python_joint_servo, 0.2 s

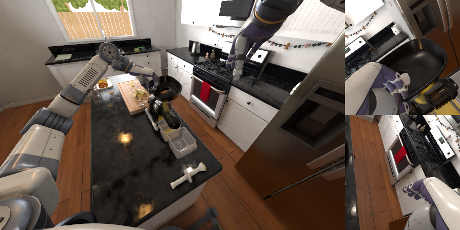R joints 123 31 -81 99 88 -97 68, 515 -79 477, 0 0 -100, 100 0 0, 96, tips 15 -12 123, 21 106 124, 4 106 125, -13 107 122, -28 104 102. L joints 71 50 -42 86 101 -79 -22, 598 231 322, 1 -24 -97, -56 80 -21, 0, tips 13 -36 125, 22 -48 118, 5 -49 114, -12 -81 122, -28 -83 109. Torso joints 832. Base. Camera 132 20 610, 73 17 -67, 23 -97 0
right.servo_j([2.144, 0.536, -1.422, 1.728, 1.527, -1.690, 1.185])
right.gripper.move(0.096)
right.move_thumb(0.015, -0.012, 0.123)
right.move_index(0.021, 0.106, 0.124)
right.move_middle(0.004, 0.106, 0.125)
right.move_ring(-0.013, 0.107, 0.122)
right.move_little(-0.028, 0.104, 0.102)
left.servo_j([1.231, 0.870, -0.739, 1.502, 1.757, -1.374, -0.389])
left.gripper.move(0.000)
left.move_thumb(0.013, -0.036, 0.125)
left.move_index(0.022, -0.048, 0.118)
left.move_middle(0.005, -0.049, 0.114)
left.move_ring(-0.012, -0.081, 0.122)
left.move_little(-0.028, -0.083, 0.109)
torso.move(0.832)
base.move(0.000, 0.000, 0.000)

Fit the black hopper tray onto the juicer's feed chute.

left.servo_j([1.218, 0.884, -0.754, 1.511, 1.766, -1.350, -0.401])
left.move_thumb(0.010, -0.064, 0.113)
left.move_index(0.020, -0.041, 0.113)
left.move_middle(0.005, -0.041, 0.109)
left.move_little(-0.027, -0.083, 0.110)
